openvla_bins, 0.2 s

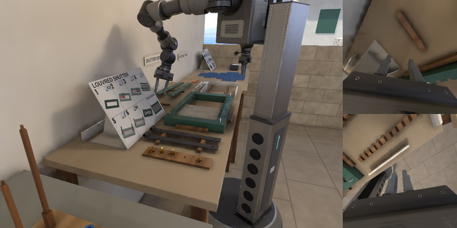R 534 -307 1552, 0 93 36, 66 -28 69, 15. L -68 -143 1291, -23 97 12, 93 18 32, 46. Base. Camera 446, 0 -93 -37

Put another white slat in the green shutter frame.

128 128 128 128 128 128 34 103 124 134 125 157 128 106 128 128 128
